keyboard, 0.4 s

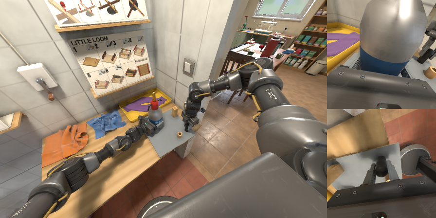R 164 611 447, 0 100 0, 52 0 -85, 30. L -47 603 509, 64 17 75, 76 0 -65, 92. Base. Head -22 45. Camera 668, 0 70 71, 100 0 0

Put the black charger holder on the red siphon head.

R> r9 x6 L> x12
